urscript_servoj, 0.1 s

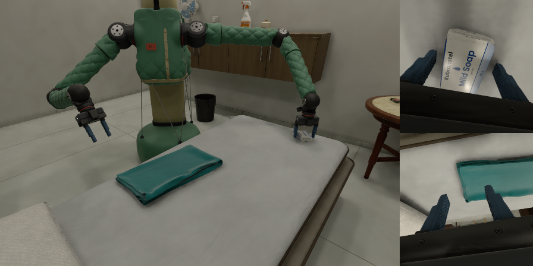R joints 32 45 -37 112 59 -74 -6, 754 -203 182, 35 41 -84, -77 64 0, 58. L joints 44 89 -80 86 91 -53 -8, 515 845 23, 0 1 -100, 9 100 1, 92. Torso joints 375. Camera 1639 200 614, -90 3 -44, 4 100 -2
servoj([0.5599, 0.7800, -0.6521, 1.9628, 1.0352, -1.2842, -0.1035]) # right
rq_move(120) # right
servoj([0.7720, 1.5464, -1.4010, 1.5010, 1.5892, -0.9322, -0.1375]) # left
rq_move(42) # left
set_torso([0.375])

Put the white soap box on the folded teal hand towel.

servoj([0.7721, 1.5451, -1.4002, 1.4982, 1.5913, -0.9342, -0.1401]) # left
rq_move(51) # left
